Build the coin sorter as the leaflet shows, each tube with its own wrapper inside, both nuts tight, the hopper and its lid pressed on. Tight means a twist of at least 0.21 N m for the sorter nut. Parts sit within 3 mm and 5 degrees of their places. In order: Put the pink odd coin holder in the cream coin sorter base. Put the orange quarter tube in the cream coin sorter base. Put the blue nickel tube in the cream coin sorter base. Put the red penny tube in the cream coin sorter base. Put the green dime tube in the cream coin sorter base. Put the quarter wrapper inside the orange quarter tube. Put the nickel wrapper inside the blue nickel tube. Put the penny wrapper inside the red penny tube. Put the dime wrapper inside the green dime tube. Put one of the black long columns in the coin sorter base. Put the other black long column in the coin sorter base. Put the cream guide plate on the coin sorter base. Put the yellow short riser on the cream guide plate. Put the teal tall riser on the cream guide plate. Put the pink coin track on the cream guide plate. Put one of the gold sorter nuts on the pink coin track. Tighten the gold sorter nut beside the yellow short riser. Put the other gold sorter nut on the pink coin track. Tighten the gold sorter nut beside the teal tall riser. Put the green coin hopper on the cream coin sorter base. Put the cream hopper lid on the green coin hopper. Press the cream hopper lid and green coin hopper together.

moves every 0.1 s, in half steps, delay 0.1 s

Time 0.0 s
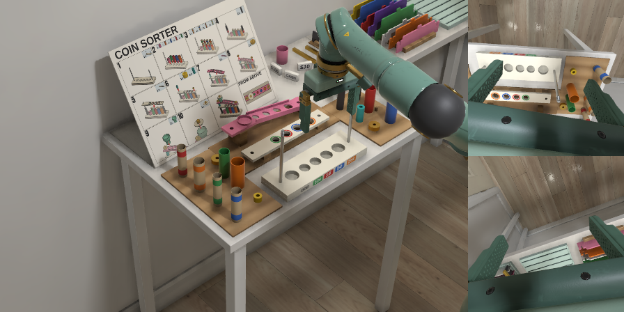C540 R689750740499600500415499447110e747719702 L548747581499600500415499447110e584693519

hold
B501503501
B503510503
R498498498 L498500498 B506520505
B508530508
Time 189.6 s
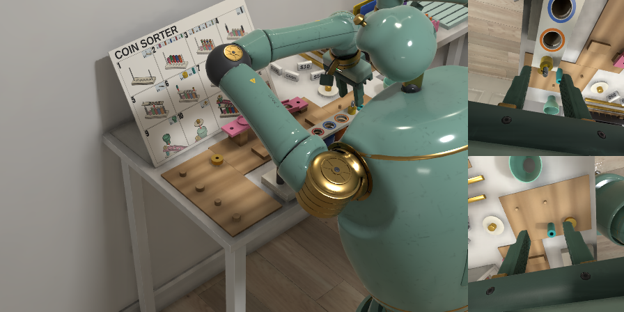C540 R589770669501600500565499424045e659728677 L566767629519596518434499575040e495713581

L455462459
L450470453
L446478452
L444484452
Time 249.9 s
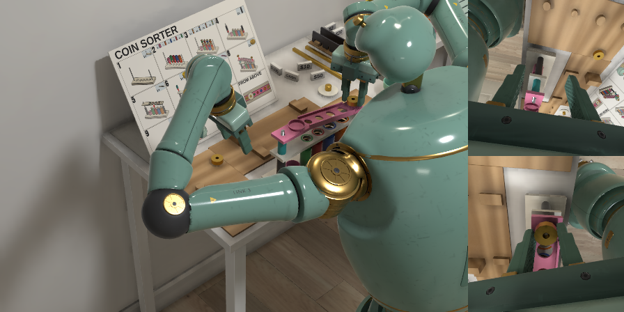C540 R567772631501600498585498447030e619729681 L500756573525594523434499575055e470731496

R502498498500542500500
hold
hold
R502498498500500500516
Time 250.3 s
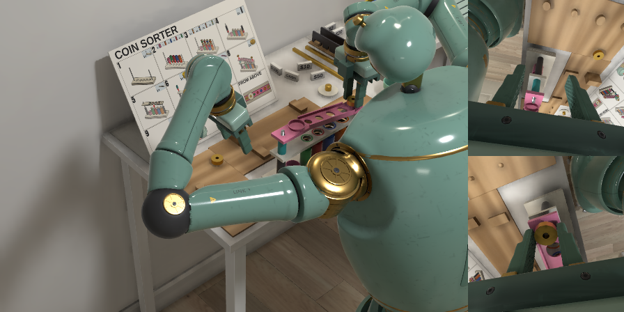C540 R567772631500600499556499417030e618730681 L500756573525594523434499575055e470731496

hold
R500500500
R500500500
hold
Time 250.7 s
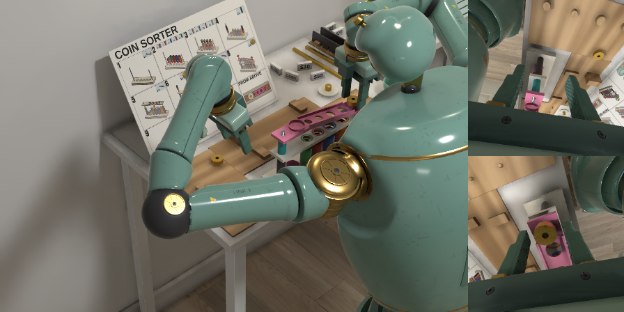C540 R567772631500600499556499417046e618730681 L500756573525594523434499575055e470731496

hold
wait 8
R500500500500494500500
R500500500500472500500
R502498500500450500500
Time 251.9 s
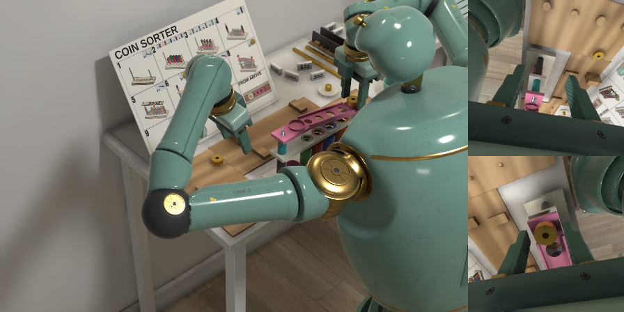C540 R567772631500600499557499418046e618730681 L500756573525594523434499575055e470731496

R502498500500440500500
R500498500500440500500
R500498500500440500500
R500500500500440502500
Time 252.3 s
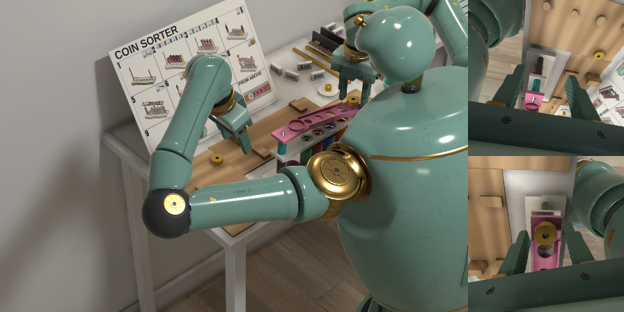C540 R567771631501600499586499448046e619728681 L500756573525594523434499575055e470731496

R502500498500438502500
R502498498500438500500
R500498500500440500500
R500500500498440500500
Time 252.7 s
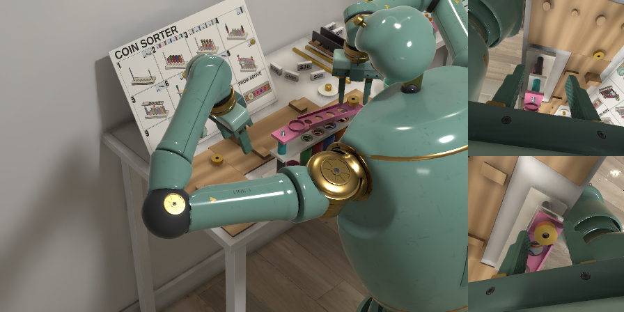C540 R568771631501600499600499493046e620725680 L500756573525594523434499575055e470731496

R502500500500440500500
R502500500500440500500
R502498498500440500500
R502500500500440500500
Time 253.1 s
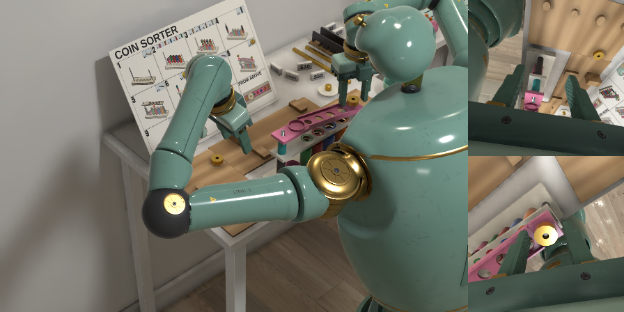C540 R568772632501600499592499538045e621724680 L500756573525594523434499575055e470731496

R500500500500438500500
R500498500500438500500
R500498498500440500500
R502500498498440500500
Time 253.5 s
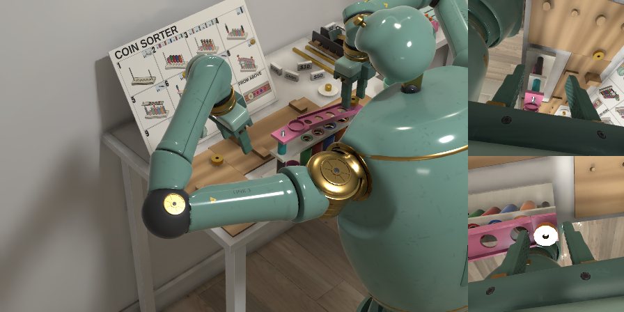C540 R568772632502600500565499576046e621722679 L500756573525594523434499575055e470731496

R502500500498440500500
R502498500500440502500
R500498498500440502500
R500498498500440500500
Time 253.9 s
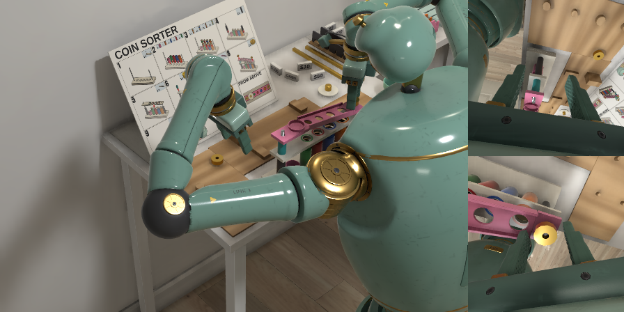C540 R568772632501600500525500597046e622720679 L500756573525594523434499575055e470731496

R500500500500438500500
R500500500500440500500
R502498500500440500500
R502498500500440500500
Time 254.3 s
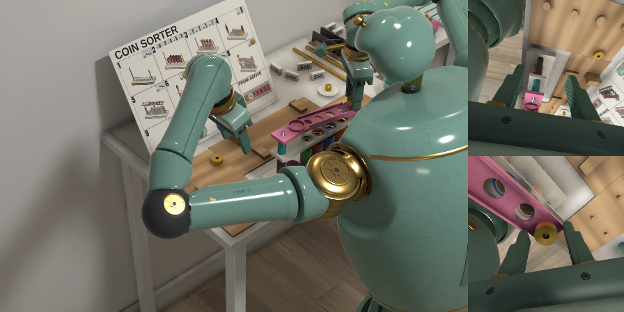C540 R567772632501600500479500598046e622719679 L500756573525594523434499575055e470731496

R500500500500446500500
R500500500500468500500
hold
R502498500500498500500
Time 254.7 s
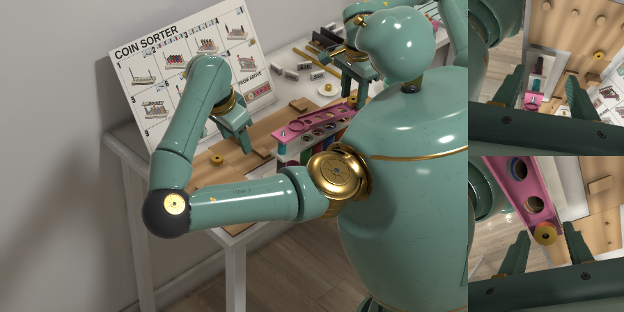C540 R567772632501600501446500584046e622717678 L500756573525594523434499575055e470731496

hold
hold
R500500498
hold
hold
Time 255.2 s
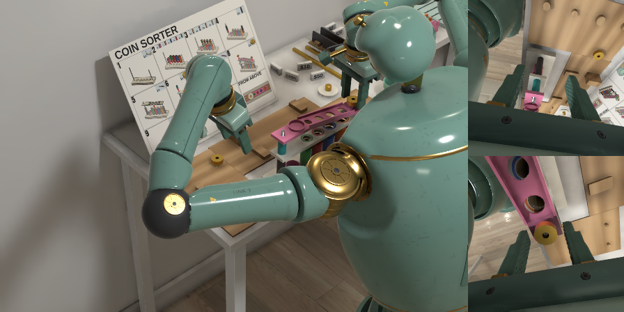C540 R567772632501600501444500583046e622717678 L500756573525594523434499575055e470731496

R502498500500500500497
hold
R500498500500500500497
R500500500500500500497
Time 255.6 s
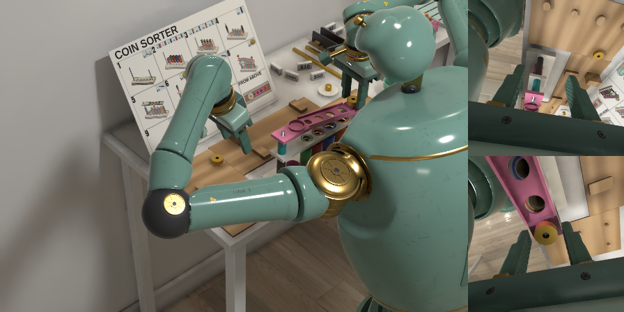C540 R567771632501600501444500583043e622717678 L500756573525594523434499575055e470731496

R500500498500500500497
R502500498500500500497
R502498500500500500497
R500498500500500500497
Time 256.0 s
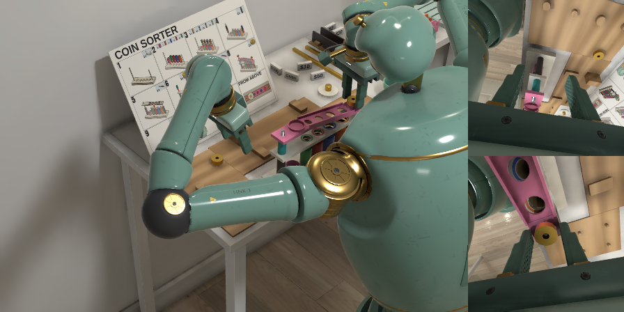C540 R567772632501600501444500583037e622717678 L500756573525594523434499575055e470731496

R500500500500500500497
R502500500500500500497
R502500500500500500497
R500498500500500500497
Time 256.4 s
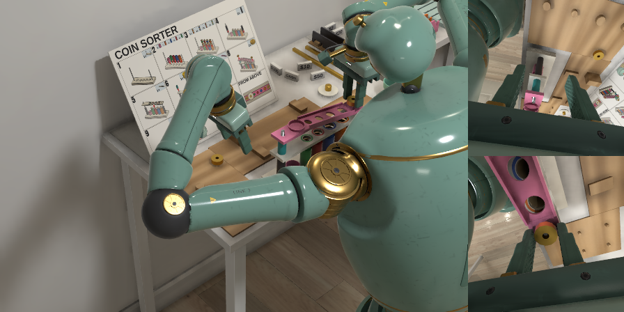C540 R567772632501600501444500583031e622717678 L500756573525594523434499575055e470731496

hold
R500498500500500502497
hold
hold
R500498500500500500497
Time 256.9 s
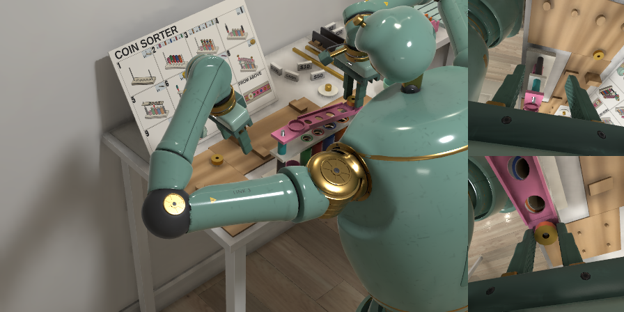C540 R567772632501600500444500583030e622718678 L500756573525594523434499575055e470731496

hold
hold
hold
R500498498
hold
hold
hold
hold
R502498500
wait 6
R502498498500508500500
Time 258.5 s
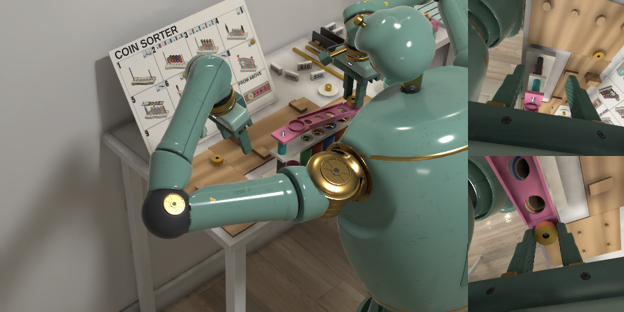C540 R567772632501600500444500583029e622718678 L500756573525594523434499575055e470731496

R502498498500538500500
R502498498500566500500
R502498500500576500500
R502498500500578500500
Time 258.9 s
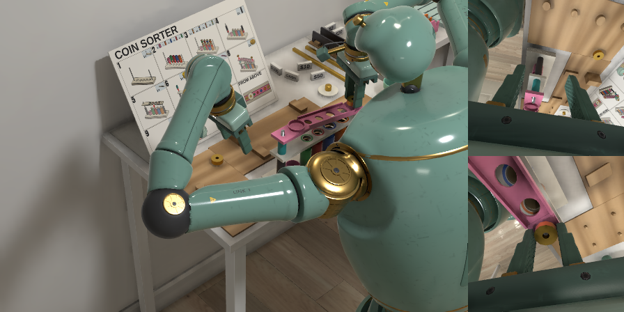C540 R567772632501600500461500592029e622718679 L500756573525594523434499575055e470731496

R502498500502578498500
R500498500502578498500
R500498498500578500500
R500498498500578500500
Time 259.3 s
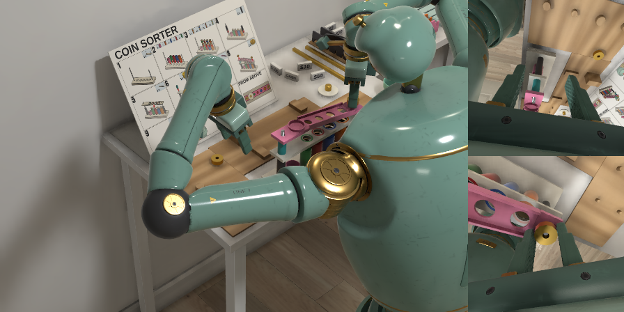C540 R568772632502600500526499597030e621720679 L500756573525594523434499575055e470731496

R502498500500578500500
R502498500502580500500
R502498500502580500500
R500498500500578500500
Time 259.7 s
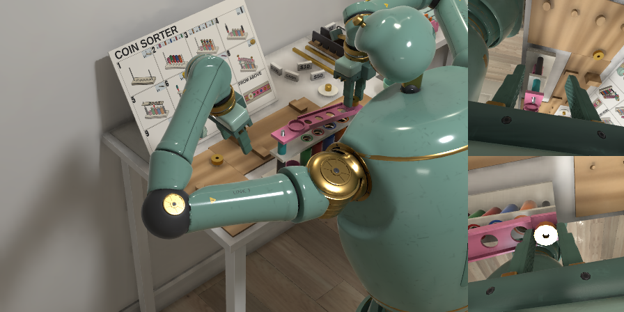C540 R568772631501600499576499565030e621723680 L500756573525594523434499575055e470731496

R500498500500578500500
R500498500500578500500
R500498500500578500500
R500498500500578500500
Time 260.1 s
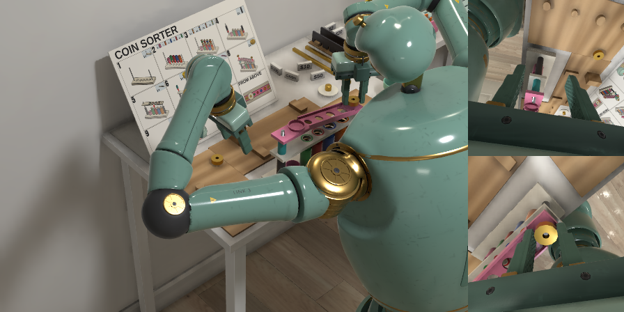C540 R568772631501600499598499518029e620726680 L500756573525594523434499575055e470731496

R500498500502578500500
R502498500502578500500
R502498500500578500500
R502498500500578500500
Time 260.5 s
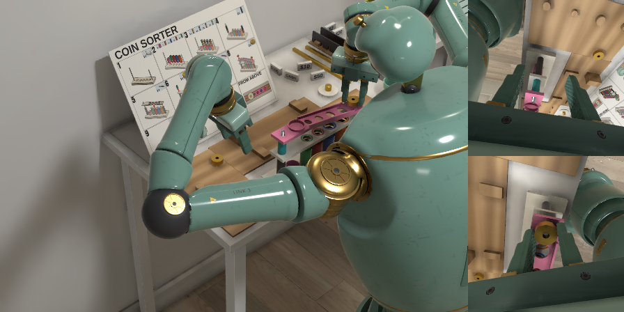C540 R567772631500600499588499453029e619729681 L500756573525594523434499575055e470731496

R500498500500572500500
R500498500500542498500
R500498500500514500500
R502498500500502500500
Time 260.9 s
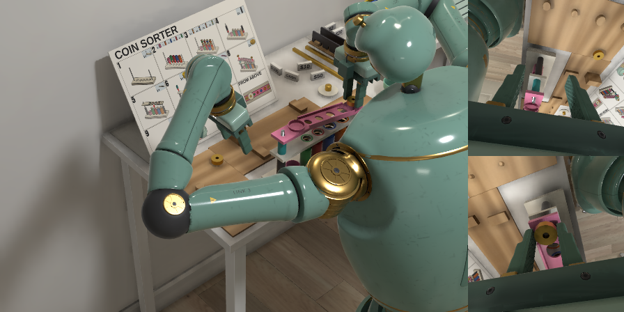C540 R567772631500600499558499418029e618731681 L500756573525594523434499575055e470731496

hold
R500500500500500500516
hold
hold
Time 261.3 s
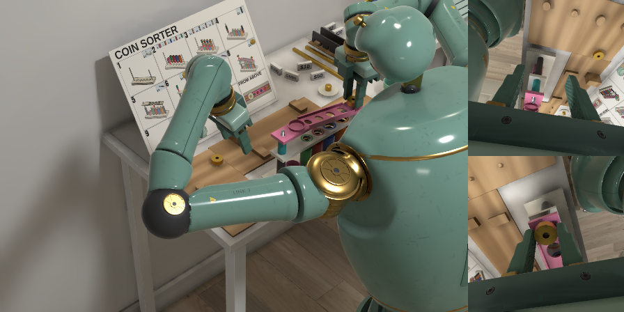C540 R567772631500600499555499417035e618732681 L500756573525594523434499575055e470731496

hold
R502498498
hold
hold
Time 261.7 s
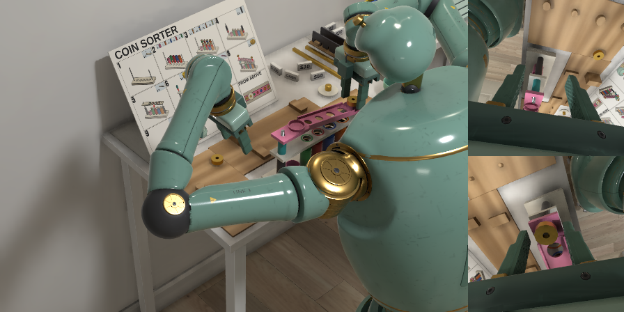C540 R567772631500600499555499417045e618732681 L500756573525594523434499575055e470731496

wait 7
R500500500500494500500
R502500500500472500500
R502498500500450500500
R500498500500440500500
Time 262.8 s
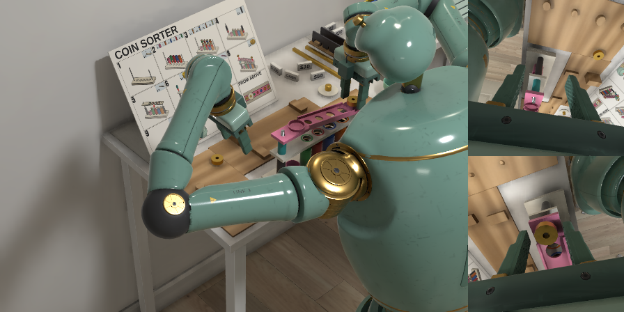C540 R567772631500600499563499422045e618731681 L500756573525594523434499575055e470731496

R500498500500440500500
R502500500500440502500
R502500498500440502500
R500498498500438500500
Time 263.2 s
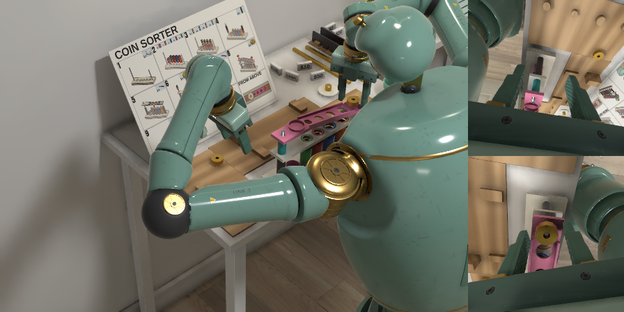C540 R567772631500600499591499458045e619729681 L500756573525594523434499575055e470731496

R500498500500438500500
R502498500500440500500
R502500498500440500500
R500500498500440500500
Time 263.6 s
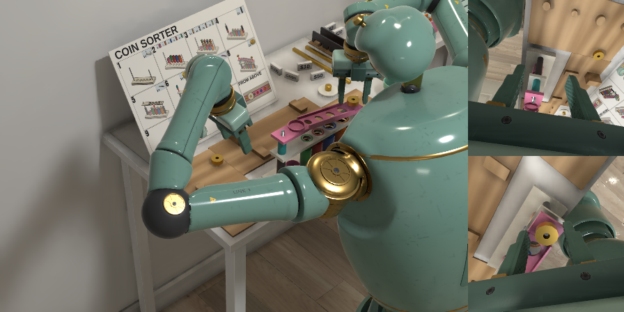C540 R568772631501600499600499504045e620726680 L500756573525594523434499575055e470731496

R500500500498440500500
R502500500498438500500
R502500498500438500500
R502500496500438500500
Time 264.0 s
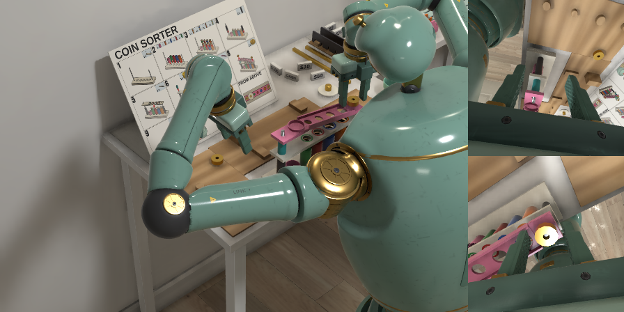C540 R568772632501600499588500548045e621724680 L500756573525594523434499575055e470731496

R502498498500440500500
R502498500500440500500
R502498500500440500500
R502498500500440500500
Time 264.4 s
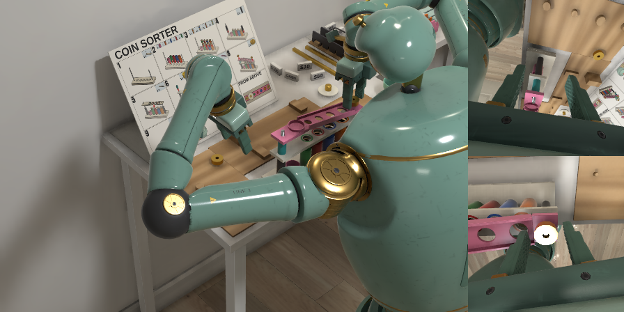C540 R568772632502600499557500582045e621722680 L500756573525594523434499575055e470731496

R500500500500440500500
R500500500500440502500
R500498500500440502500
R502498500500440500500
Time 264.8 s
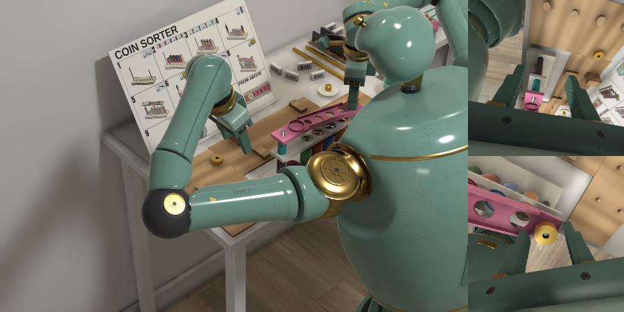C540 R568772632502600500520500598045e621720679 L500756573525594523434499575055e470731496

R502500500500440500500
R500500498498438500500
R500498498498438500500
R500498500500446500500
